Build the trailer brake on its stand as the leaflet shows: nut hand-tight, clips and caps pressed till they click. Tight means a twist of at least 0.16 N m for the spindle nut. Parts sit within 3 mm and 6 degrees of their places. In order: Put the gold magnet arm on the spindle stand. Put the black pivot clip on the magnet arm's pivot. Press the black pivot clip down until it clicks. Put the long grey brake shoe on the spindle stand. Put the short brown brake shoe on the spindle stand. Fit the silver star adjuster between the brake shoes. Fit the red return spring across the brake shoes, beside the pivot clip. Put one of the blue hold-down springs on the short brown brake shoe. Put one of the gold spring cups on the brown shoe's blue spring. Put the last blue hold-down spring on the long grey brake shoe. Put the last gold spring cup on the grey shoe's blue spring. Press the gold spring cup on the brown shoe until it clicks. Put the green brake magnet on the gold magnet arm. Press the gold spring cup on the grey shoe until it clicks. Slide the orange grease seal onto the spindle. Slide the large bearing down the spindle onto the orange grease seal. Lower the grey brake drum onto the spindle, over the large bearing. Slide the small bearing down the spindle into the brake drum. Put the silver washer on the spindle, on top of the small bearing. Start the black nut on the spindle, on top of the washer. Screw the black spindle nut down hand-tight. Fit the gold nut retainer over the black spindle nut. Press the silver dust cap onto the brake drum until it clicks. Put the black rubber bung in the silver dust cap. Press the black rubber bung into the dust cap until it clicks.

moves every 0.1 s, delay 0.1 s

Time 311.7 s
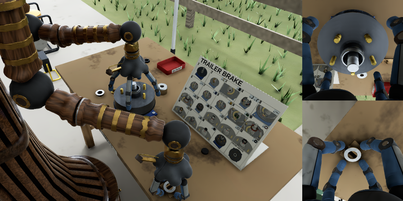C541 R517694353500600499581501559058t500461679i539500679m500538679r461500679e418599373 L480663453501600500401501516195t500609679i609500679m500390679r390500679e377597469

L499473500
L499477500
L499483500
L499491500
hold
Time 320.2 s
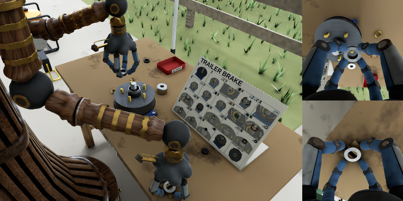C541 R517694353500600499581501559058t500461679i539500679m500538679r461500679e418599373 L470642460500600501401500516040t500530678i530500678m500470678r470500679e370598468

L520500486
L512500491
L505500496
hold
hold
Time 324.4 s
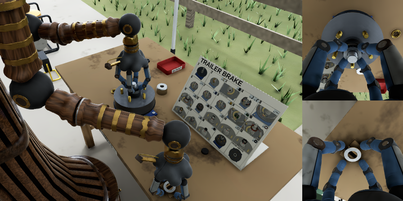C541 R517694353500600499581500559058t500461679i539500679m500538679r461500679e418599373 L480657453501600500401501516040t500530679i530500679m500470678r471500679e377597469

L498500500
hold
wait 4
R499501500 Lt500495498i492500497m500507497r507501497
R499502499 Lt500501500i499500500m500501500r501500500
R499502499 Li501500500m500499500r499500500
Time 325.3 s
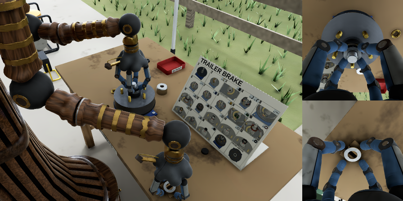C541 R517694353500600499581501559058t500461679i539500679m500538679r461500679e418599373 L480657453501600500401501516041t500530679i531500679m500470678r470500679e377597469

L499501500t500501500i501500500m500498500r499500500
Lt500502499i502500499m500498499r498500499
Lt500503500i502500500m500497500r497500500
Lt500505500i505500500m500495500r494500500
hold
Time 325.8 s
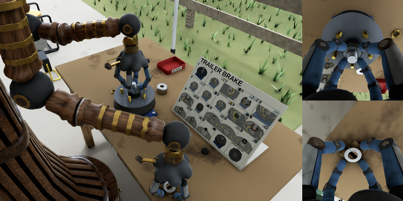C541 R517694353500600499581501559058t500461679i539500679m500538679r461500679e418599373 L480657453500600500401500516047t500534678i533500679m500467678r468500679e377597469

hold
hold
Rt500502500i498500500m500497500r503500500 L499498500
Rt500505500i495500500m500495500r505500500 L499494500
Rm500495500 L499490500
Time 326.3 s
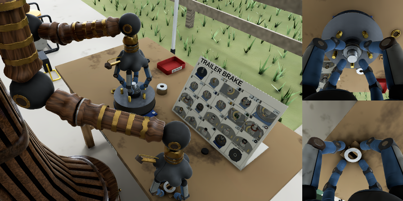C541 R517694353500600499581501559055t500462679i538500679m500537679r463500679e418599373 L480656453501600500401501516055t500537679i538500679m500463678r463500679e377597469

Rt500504500i495500500m500495500r505500500 L498488500
Rt500504500i495500500m500495500r505500500 L499486500
Rt500504500i495500500m500495500r505500500 L499486500
Rt500504500i495500500m500494500r505500500 L499487500
Rt500499500i498500499m500499499r501500499 L499489500
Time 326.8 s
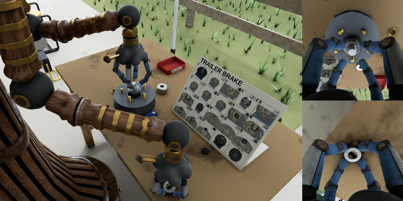C541 R517694353500600499581500559042t500469679i533500680m500530679r469500679e418599373 L480649453501600500401501516055t500537679i538500679m500463678r463500679e378597469

Rt500503498i493500497m500494497r507500497 L499492500
Rt500508496i487500494m500489494r512500494 L500495500
Rt500511495i483500492m500485493r516500492 L499498500
hold
Rt500509496 L499500500
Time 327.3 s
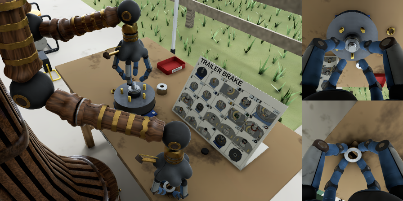C541 R517694353500600500581500559039t500470678i533500679m500528678r469500679e418599373 L480645454501600500401501516055t500537679i538500679m500463678r463500679e379597469

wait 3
R499500500
hold
R499499500
R499498500
R499497500
R499496500
R499496500
Rr510500495
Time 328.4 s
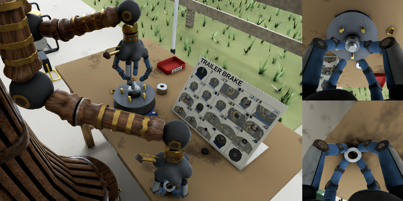C541 R517693353500600499581500559038t500470678i531500679m500528678r473500677e418599373 L480645454500600500401500516055t500537679i538500679m500463678r463500679e379597469

hold
hold
Ri486499494m501486493r511500496
Re501500504
hold
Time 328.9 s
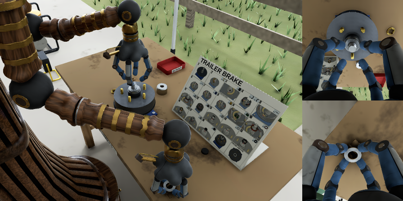C541 R517693353500600499581500559038t500470678i531500678m499528678r472500678e417599373 L480645454500600500401500516055t500537679i538500679m500463678r463500679e379597469

Re502500507
hold
Re502500507
Rm502486494r510499495
Re502500508
